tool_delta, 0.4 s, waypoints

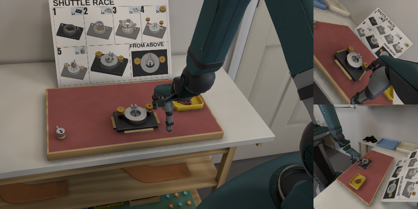R 72 609 725, -1 100 0, -41 -1 91, 57, tips 15 -3 125, 14 94 125, 7 44 74. Base. Camera 689, 6 62 79, 100 -9 0

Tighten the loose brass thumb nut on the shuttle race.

R514497501501499496499t500500500i505500501m500500499 B500500500
